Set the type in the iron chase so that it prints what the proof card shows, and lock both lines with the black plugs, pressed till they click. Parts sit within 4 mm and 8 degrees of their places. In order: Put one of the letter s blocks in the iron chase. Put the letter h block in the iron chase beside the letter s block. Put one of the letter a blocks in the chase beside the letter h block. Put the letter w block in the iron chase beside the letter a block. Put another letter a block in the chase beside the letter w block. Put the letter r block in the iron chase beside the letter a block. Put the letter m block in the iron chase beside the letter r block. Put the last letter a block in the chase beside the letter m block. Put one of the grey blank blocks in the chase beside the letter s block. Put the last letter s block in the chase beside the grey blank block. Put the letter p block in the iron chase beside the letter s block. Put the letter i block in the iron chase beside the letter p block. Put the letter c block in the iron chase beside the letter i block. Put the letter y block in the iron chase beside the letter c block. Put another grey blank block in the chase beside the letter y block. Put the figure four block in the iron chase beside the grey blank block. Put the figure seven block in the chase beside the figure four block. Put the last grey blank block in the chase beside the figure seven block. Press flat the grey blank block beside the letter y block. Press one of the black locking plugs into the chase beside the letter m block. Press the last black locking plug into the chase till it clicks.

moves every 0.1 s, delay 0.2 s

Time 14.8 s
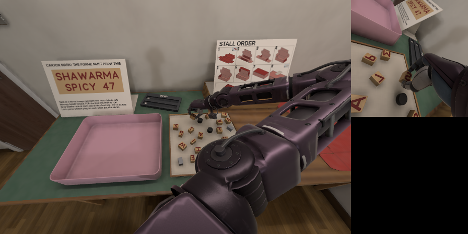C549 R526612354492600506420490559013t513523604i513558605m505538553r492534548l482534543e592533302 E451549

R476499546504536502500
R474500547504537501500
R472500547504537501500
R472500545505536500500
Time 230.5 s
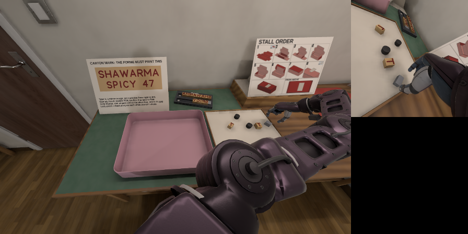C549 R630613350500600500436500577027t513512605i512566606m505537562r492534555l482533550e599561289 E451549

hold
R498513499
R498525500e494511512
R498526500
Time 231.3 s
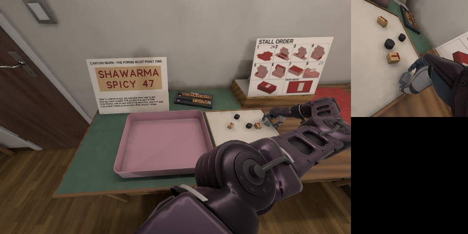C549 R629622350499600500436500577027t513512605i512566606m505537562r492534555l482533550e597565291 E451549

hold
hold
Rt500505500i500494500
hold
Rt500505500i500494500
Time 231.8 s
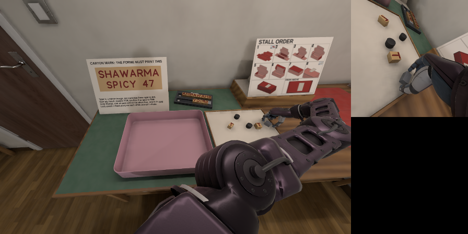C549 R629623350500600500435500576027t513512605i512566606m505537562r492534555l482533550e597565292 E451549

Rt500505500i500493500
Rt500505500i500493500
Rt500505500i500493500
Rt500502499i500496499
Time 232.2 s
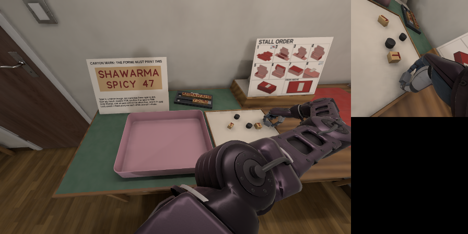C549 R629623350500600500435500576016t513518605i513558606m505537562r492534555l482533550e597565292 E451549

Rt500509498i501490497m500500499r500500499
Rt501516496i502484495m500500497r500500497l500500498
Rt502520494i503482493l501500498
R497491499i503482494m500500497
R497478499t502520494m500500497r500500498l501501498
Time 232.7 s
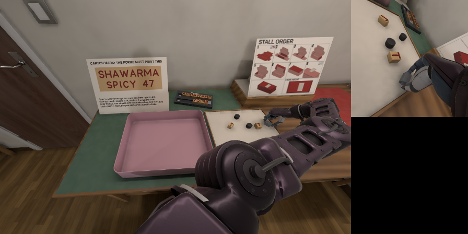C549 R629623350500600500435500576014t512520605i512555605m505537560r492534554l482533549e597565292 E451549

R496471499500501500500i503481494r500500498l500500498
R494475501m500500497r500500498l500500498
R487484505499503500500
R477491510499505499500m500500498r500500498l500500498
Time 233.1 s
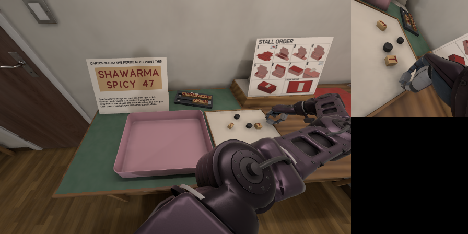C549 R629616350500600500436500577013t513520604i512555606m505537557r492534552l483534546e599562289 E451549

R465496515498509498500m500500498r500500498e506487480
R453498521498512498500e504481485
R443499527497514498500m500501498r500501498l500501499
R437499530497516499500
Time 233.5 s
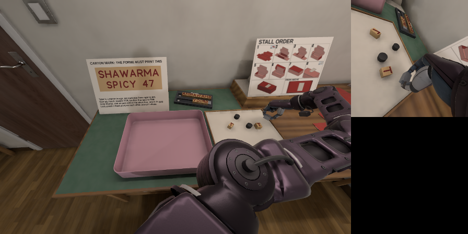C549 R622612353502600498441503581013t513520604i512555606m505537555r492534549l482534544e601557282 E451549

R434499531497517499500
R433498531497517499500
R433498530497517499500
R432499530497517499500r499501499l500501499
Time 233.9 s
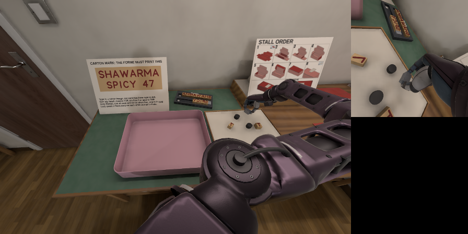C549 R598612365503600493460508591014t513520604i512555606m505538553r492535548l482534543e601546284 E451549

R431502530497517500500
R431504531496517500500
R432504531496518500500
R435502530496518500500
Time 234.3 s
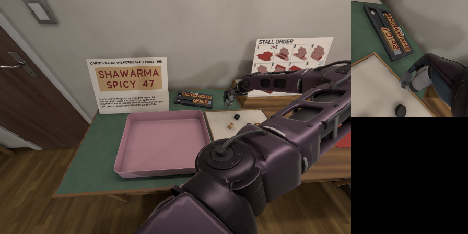C549 R572611376503599487481513597014t513520604i512555606m505538553r491535547l482535543e591532303 E451549

R437501529497517500500
R442501527497515500500
R450503523498513501500
R460506517498511501500
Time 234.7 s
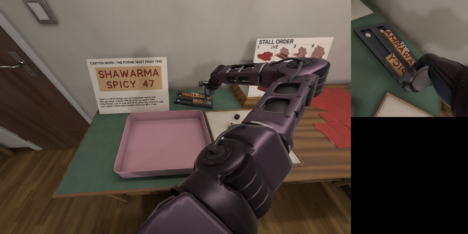C549 R543613389499598480506520598014t513521604i512555606m505538553r491536547l482535543e577545323 E451549

R472507511499507500500
R482505507500504500500
R490503503500502500500
hold
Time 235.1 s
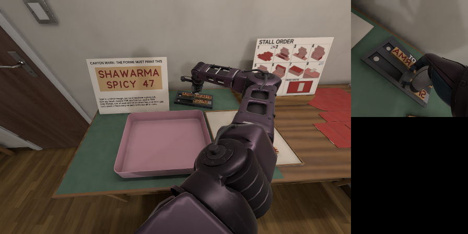C549 R530615395496597478518523596014t513521604i512555606m505538553r491536547l482535543e569554329 E451549

hold
hold
hold
hold
R501499499
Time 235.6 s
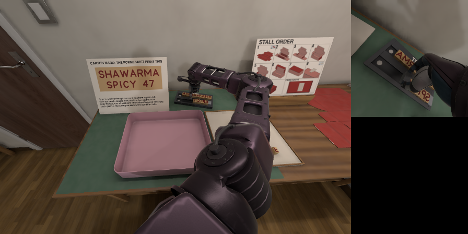C549 R527616396495597478520523595014t513521604i512555606m505538553r491536547l482535543e567557330 E451549

hold
hold
R500500499
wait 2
R499497501
R498496503
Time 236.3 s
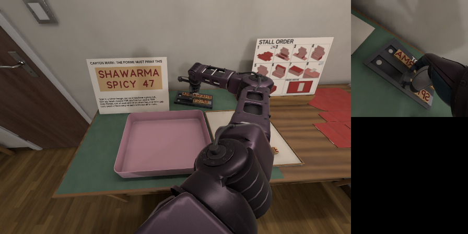C549 R528616396495597478520523595014t513521604i512555606m505538553r491536547l482535543e567556330 E451549

R498502502
R498510501
R499512499
R500509499
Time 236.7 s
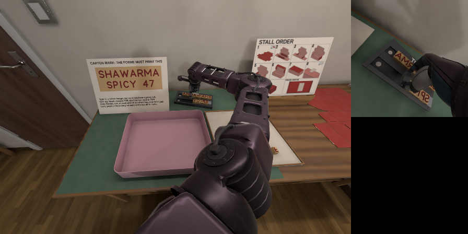C549 R528616397495597478520523595014t513521604i512555606m505538553r491536547l482535543e566557331 E451549

R501504501t501519495r500501500
R501501503501501500500
R499500502504501499500
R498500498508500498500
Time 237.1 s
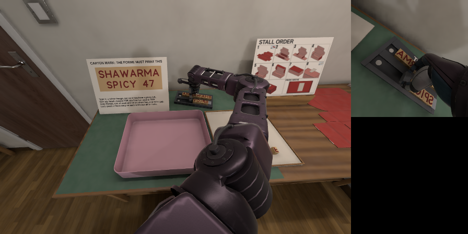C549 R528619398495597478520523595014t513520604i512555606m505538553r491536547l482535543e566558331 E451549

R499501496510500497500
R499500495510500498500
R499501495510500498500
R499502494511500498500
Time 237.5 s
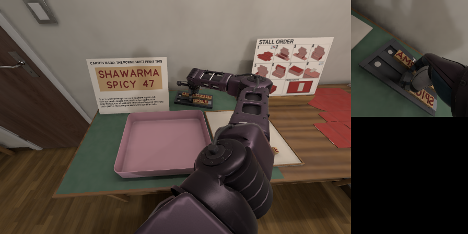C549 R528620398498599488521512597014t512520605i512555606m505538553r491536547l482536542e567557330 E451549

R501502494508500498500
R505502495
hold
R502502499
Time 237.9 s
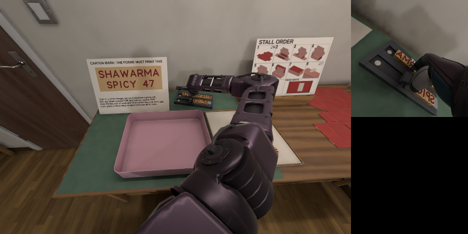C549 R528620397500600500521500598014t512520605i512555606m505538553r491536547l482535542e570555329 E451549

hold
hold
R500500500t501510498i502490497
R500499500t500501500i500500501
Rt500498500i500502500
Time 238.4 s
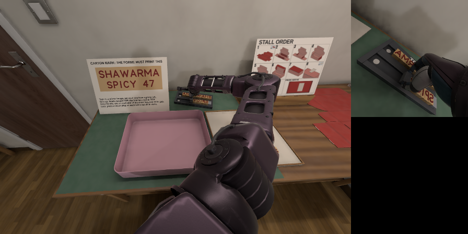C549 R529620397500600501521499598014t512520605i512555606m505538553r491536547l482536542e571554328 E451549

R500499499t500496500i500504500
Rt500490500i500511499m500500502r500500501l500500501
R500496499i500511499m500500505r500498505l501498503
R500485499t500496500i500507500r500499503l500499503
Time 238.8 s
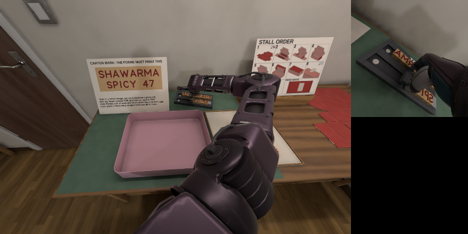C549 R529620396500600500521500598018t512518605i512558606m505538553r491536547l482536542e570554328 E451549

R500475499t500501500i500501500m500500505r500498505l501498505
R501478499500498500500m500499504r500500503l500499503
R503487500500496500500m500499504l500500502
R507494500500492500500m500499503r500500502l500500501
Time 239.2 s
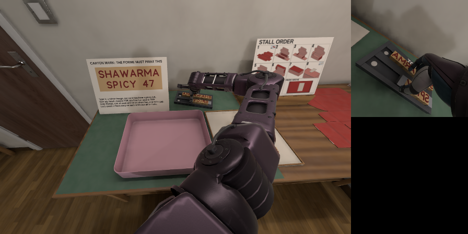C549 R529615396500600500521500598029t512511605i512567606m505538558r491535551l482534546e572552327 E451549

R513498500500486500500l500500501
R520500497500479500500
R525500494500474500500r500500501l500500501e516479484
R528499489499470500500e516477482
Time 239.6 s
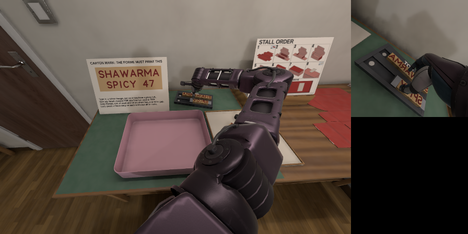C549 R532612396500600500511500599027t512512605i512566606m505537562r491534554l482533548e574548325 E451549

R528498485499468501500l501500501e515478481
R527497482500468500500e515485481
R525498479501470500500e519499478
R523499473501469500500
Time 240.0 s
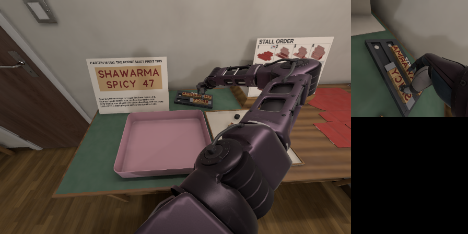C549 R542612393500600499472501596027t512512605i512566606m505537562r491534555l482533549e580539319 E451549

R523500465500467500500
R523499458499465500500
R522499453499464501500
R520499449499464501500
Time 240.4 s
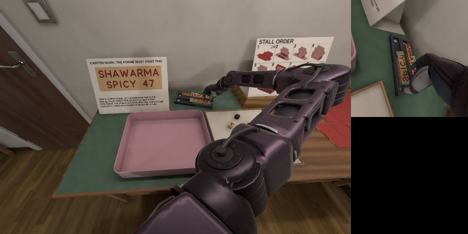C549 R553612383501600501435500576027t512512605i512566606m505537562r491534555l482533550e589540309 E451549

R518500444499464500500
R515499441499466499500
R513498440499469499500
R511499446499474500500
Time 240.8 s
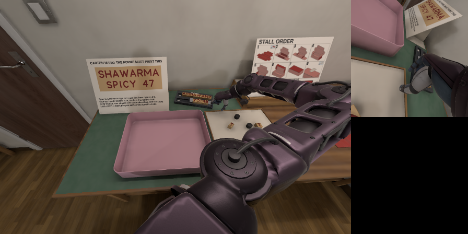C549 R563611361500600501405499532027t512512605i512566606m505537562r491534555l482533550e598545293 E451549

R510500454498478500500e506495477
R507501467498485499500e503493486
R504500478498490499500e501493493
R501500488499494499500e501499495
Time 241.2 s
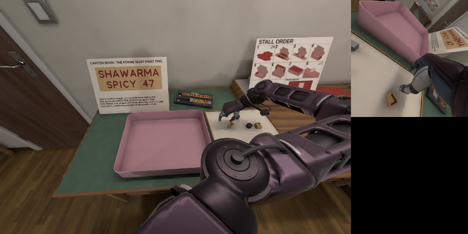C549 R567611343499600501400499503027t512512605i512566606m505537562r491534555l482533550e601545284 E451549

Re500499499
hold
hold
hold
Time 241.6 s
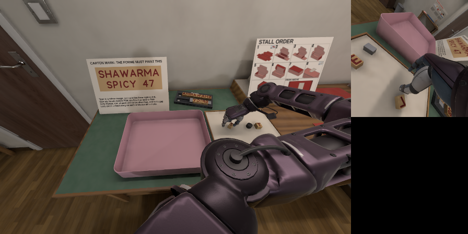C549 R568611337500600501400500493027t512512605i512566606m505537562r491534555l482533550e601543281 E451549

hold
hold
R498500500
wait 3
B501501495
B502503483
B505506467
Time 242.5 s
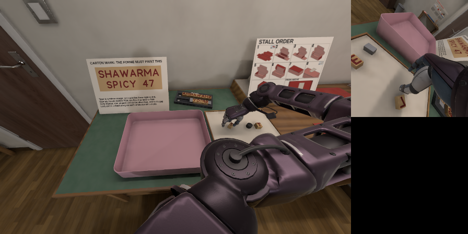C549 R568611337500600500400500493027t512512605i512566606m505537562r491534555l482533550e601543281 E451549

B508509452
B510511440
B510512433
B511513429
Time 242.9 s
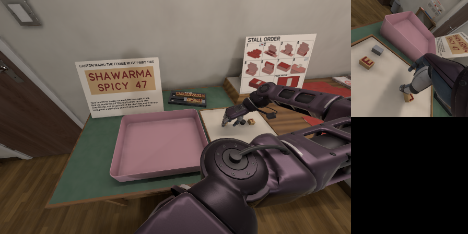C549 R568612337500600500400500493027t512512605i512566606m505537562r491534555l482533550e601543281 E451549

B511513430
B510511436
B509509446
B507507460
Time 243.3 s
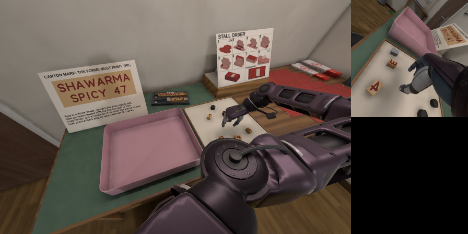C549 R568611337500600500400500493027t512512605i512566606m505537562r491534555l482533550e601543282 E451549

B504505476
hold
hold
hold
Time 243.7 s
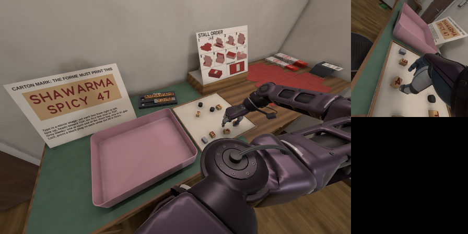C549 R568611337500600500400500493027t512512605i512566606m505537562r491534555l482533550e601543282 E451549

hold
hold
hold
hold
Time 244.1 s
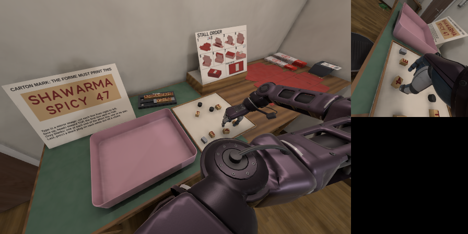C549 R568612337500600500400500493027t512512605i512566606m505537562r491534555l482533550e601543281 E451549

R500515500500501500500
R500529500500502500500
R500529499
R499519499
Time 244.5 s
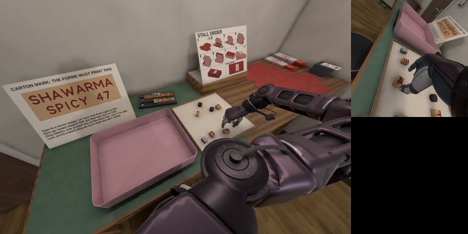C549 R569617337500600500400500494027t512512605i512566606m505537562r491534555l482533550e601545283 E451549

R499509499500500499500
hold
hold
hold
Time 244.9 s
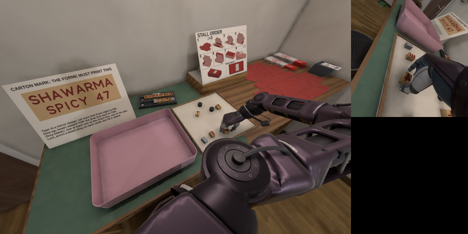C549 R569622337500600500400500494027t512512605i512566606m505537562r491534555l482533550e601547283 E451549

Rt500505500i500495500
hold
Rt500505500i500494500
Rt500505500i500494500
Rt500505500i500494500
Rt500505500i500494500
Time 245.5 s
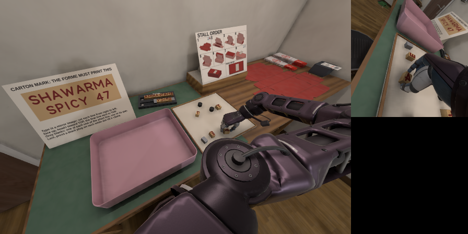C549 R569622337500600500400500495019t512517605i513561606m505537562r491534555l482533550e601547284 E451549

hold
Rt501507498i501492498
Rt501514496i502486496m500500497r500500498l500500498
Rt502519494i503481493
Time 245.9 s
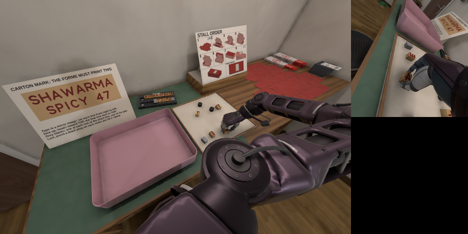C549 R569622337500600500400500495015t512520605i512558606m505537562r491534555l482533550e601547284 E451549

R498492500i503482494r500500498
R497478500t502520494i503481494m500500497r500500498l501500498
R496472502r500500498
R495477505500501500500m500500497r500500498l501500498
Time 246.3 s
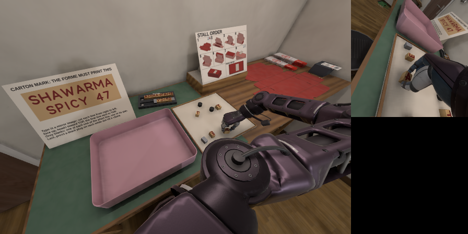C549 R569620337500600500400500495013t513521605i513556605m505537559r492534553l482533548e601547283 E451549

R489486516500504501500
R480493531500507501500m500500497r500500498l500500498
R469496548500511502500
R458497561500514502500
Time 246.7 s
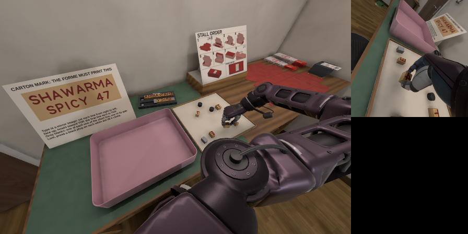C549 R566612341500600500400500498012t513521604i513556606m505537556r492534551l483533546e601544283 E451549

R450499569501518503500m500501498r500501498l500501498
R445501571501520503500
R443502569502521503500
R442501564502521503500
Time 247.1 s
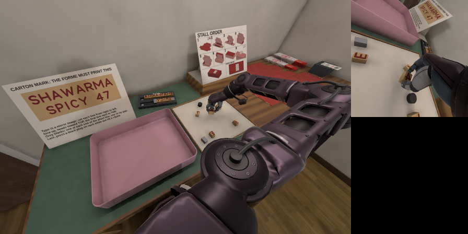C549 R550612365496600500402497518013t513521604i513556606m505537553r492535549l482534544e594546301 E451549

R442501557503522503500r500501499l500501500
R442500549503522503500
R444500540503522503500
R445499533503522502500
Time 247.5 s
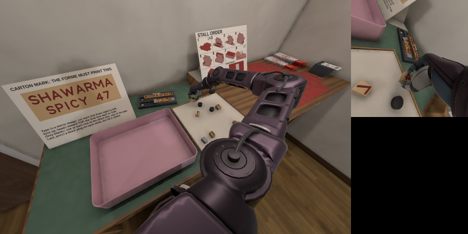C549 R527612389493600503411492545013t513521604i513556606m505538553r492535548l482535543e580550320 E451549

R447499525503522502500
R448498518504521502500
R449498510504521502500
R450498503504521502500
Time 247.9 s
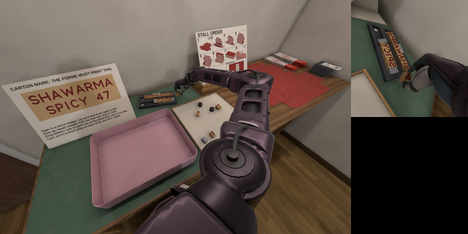C549 R506612402491599507428489569013t513521604i513556606m505538553r492536547l482535543e567554331 E451549

R450499495504521502500
R448499488504522502500
R450499482504521501500
R455500478504519501500e465506510
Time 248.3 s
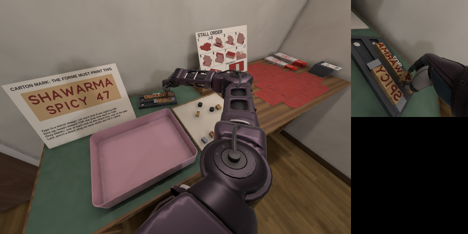C549 R486612403492599514450484585013t513521604i513556606m505538553r492536547l482535543e555557336 E451549

R463502478504516501500
R471505479503513501500
R479506483502509501500
R487505488501506501500
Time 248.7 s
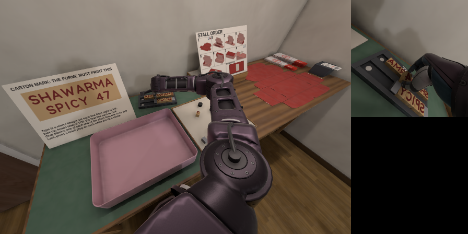C549 R470613395494598520473479594013t513521604i513556606m505538553r492536547l482535543e542560340 E451549

R493503493500503500500
hold
R499500498
hold
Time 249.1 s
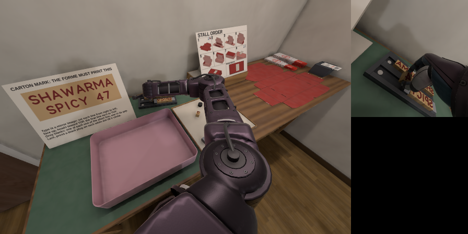C549 R465615391495598522480478596013t513521604i513556606m505538553r492536547l482535543e536562341 E451549

hold
hold
hold
R501499499
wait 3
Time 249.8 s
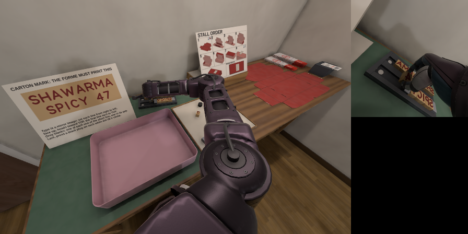C549 R465615391496598522480478596013t513521604i513556606m505538553r492536547l482535543e536562341 E451549

R500506498
R500512497
R500513498
R500509499
R500504497
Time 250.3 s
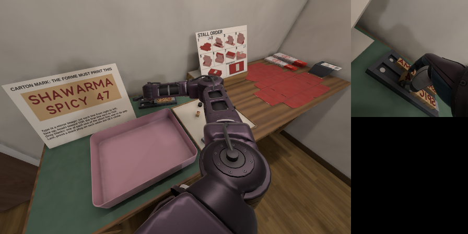C549 R465618391496598521480478596013t513521604i513556606m505538553r492536547l482535543e536563341 E451549

R501502496499501500500
R501501499493501498500
R500502502486500497500
R498502504484500497500t502517495
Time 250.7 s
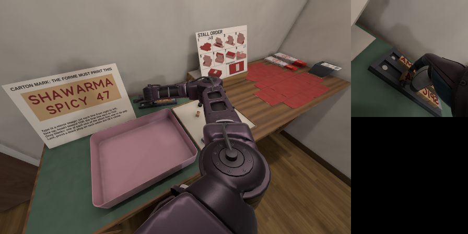C549 R465620390496598520481479596013t513522604i513557606m505538553r492536547l482535543e535564340 E451549

R499501504486500498500
R502501503492500499500
R505500501
R504500500
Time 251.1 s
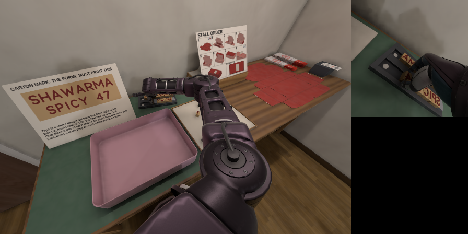C549 R465621392500600500480500598013t513522604i513557606m505538553r492536547l482535543e532563341 E451549

hold
hold
R500499499t501514496i502485495
R500498499t500505499i500495499
Rt500499500i500501500
